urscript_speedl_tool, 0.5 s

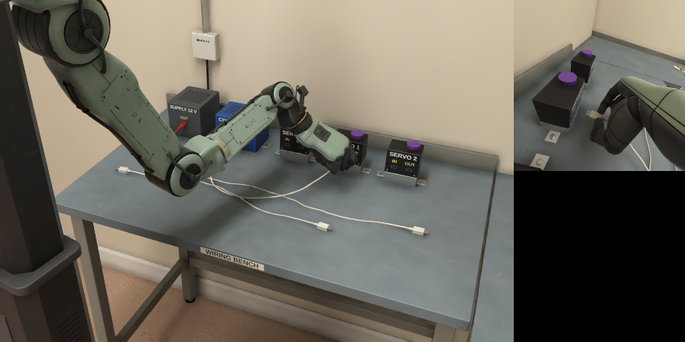R 206 815 1295, 19 94 28, 85 -2 -53, 3, tips 23 40 128, 25 70 131, 8 54 76, -14 51 68. Base. Camera 861, 0 54 84, 100 0 0

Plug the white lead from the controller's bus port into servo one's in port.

speedl(in_tool([0.017, -0.016, 0.010, 0.08, 0.01, -0.23]), a=5)
rq_move(255)
set_thumb([0.000, 0.000, 0.000])
set_index([0.000, 0.000, 0.000])
set_middle([0.000, 0.000, 0.000])
set_ring([0.000, 0.000, 0.000])
set_base([0.000, 0.000, 0.000])
